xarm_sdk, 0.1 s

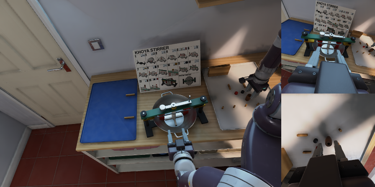R 12 -516 70, 0 0 -100, -44 90 0, 40. L 380 -131 228, 29 -87 -40, -95 -32 0, 51. Base. Camera 339 147 937, 29 -52 -80, -95 -26 -18
right.set_servo_cartesian([12.1, -516.1, 70.2, 179.8, 0.1, -153.7])
right.set_gripper_position(359)
left.set_servo_cartesian([380.4, -131.3, 228.5, -179.8, -66.5, -71.6])
left.set_gripper_position(457)
base.move(0.0, 0.0, 0.0)

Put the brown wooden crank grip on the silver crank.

right.set_servo_cartesian([11.7, -515.3, 66.8, 179.8, 0.1, -153.7])
left.set_servo_cartesian([380.2, -131.4, 228.5, -179.8, -66.5, -71.6])
base.move(0.1, 0.0, 0.0)
